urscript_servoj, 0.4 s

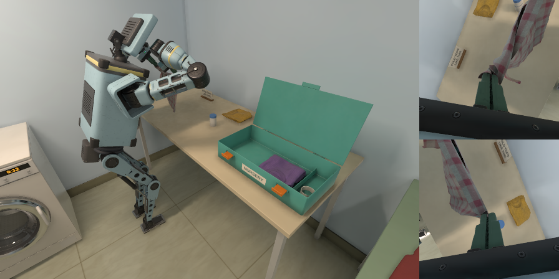R joints 128 39 -63 136 88 -95 15, 379 -92 1200, 57 28 -77, 82 -19 54, 2. L joints 121 58 -53 140 93 -93 -1, 381 188 1202, 58 -28 -77, -82 -19 -54, 2. Torso joints 442. Base. Camera -255 -1259 1547, 51 67 -55, 79 -62 -2
servoj([2.2360, 0.6778, -1.0951, 2.3779, 1.5284, -1.6533, 0.2559]) # right
rq_move(251) # right
servoj([2.1123, 1.0107, -0.9227, 2.4348, 1.6306, -1.6292, -0.0150]) # left
rq_move(251) # left
set_torso([0.442])
set_base([0.000, 0.000, 0.0000])

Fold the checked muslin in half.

servoj([2.2357, 0.6803, -1.0940, 2.3797, 1.5285, -1.6531, 0.2558]) # right
rq_move(254) # right
servoj([2.1139, 1.0083, -0.9234, 2.4356, 1.6295, -1.6307, -0.0123]) # left
rq_move(255) # left
set_base([0.000, 0.009, 0.0000])
